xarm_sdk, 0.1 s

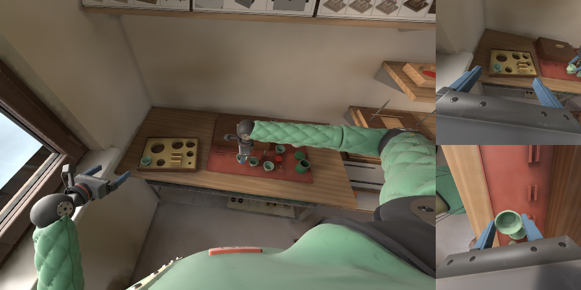R 600 -255 105, 1 0 -100, 97 -24 1, 55. L 531 294 287, 78 -37 -50, -43 -90 0, 110. Base. Head -13 52. Camera 131 -19 865, 60 -14 -79, -22 -97 0
right.set_servo_cartesian([599.7, -255.3, 105.0, 179.5, 0.0, 76.2])
right.set_gripper_position(423)
left.set_servo_cartesian([531.4, 294.4, 286.7, -179.9, -59.7, -25.8])
left.set_gripper_position(850)
base.move(0.0, 0.0, 0.0)
head.move(-12.9, 52.1)

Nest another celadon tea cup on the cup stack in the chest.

right.set_servo_cartesian([609.1, -224.3, 131.2, 179.6, 0.1, 76.2])
right.set_gripper_position(395)
left.set_servo_cartesian([531.7, 294.7, 286.6, -180.0, -59.7, -25.7])
head.move(-12.8, 52.0)
